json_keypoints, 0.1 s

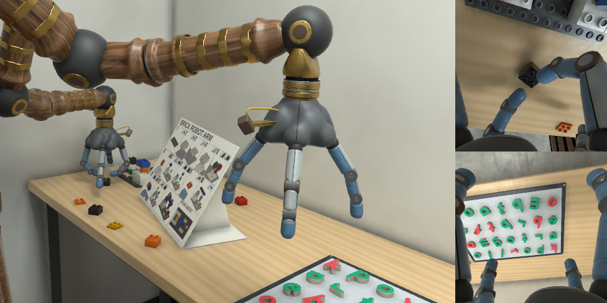R 630 26 269, 0 0 -100, 0 100 0, 195, tips 0 -110 179, 109 0 179, 0 109 179, -109 0 179. L -34 724 32, 0 0 -100, 95 30 0, 29, tips 0 25 162, 144 0 159, 0 -24 163, -145 0 158. Base. Camera 635 -711 540, -16 96 -25, 98 17 5
{"right": {"points": [629.9, 26.1, 388.8, 630.4, -81.5, 268.7, 630.2, 133.9, 269.0], "thumb": [0.0, -109.6, 178.9], "index": [109.4, 0.0, 179.0], "middle": [0.0, 109.4, 179.0], "ring": [-109.4, 0.0, 179.0]}, "left": {"points": [-33.5, 724.3, 152.2, -10.0, 731.7, 32.2, -57.1, 716.8, 32.2], "thumb": [0.0, 24.5, 162.4], "index": [144.1, 0.2, 159.3], "middle": [-0.1, -24.5, 162.8], "ring": [-145.4, 0.0, 157.6]}, "base": [0.0, 0.0, 0.000]}

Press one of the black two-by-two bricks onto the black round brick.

{"right": {"points": [630.0, 26.0, 388.7, 630.5, -81.5, 268.5, 630.3, 133.9, 268.8]}, "left": {"points": [-33.1, 724.2, 141.3, -9.4, 731.9, 21.3, -56.8, 717.1, 21.2], "thumb": [0.0, 24.6, 162.5], "index": [146.6, 0.2, 156.9], "middle": [-0.1, -23.8, 162.7], "ring": [-145.6, 0.0, 157.4]}, "base": [0.0, -0.1, 0.000]}
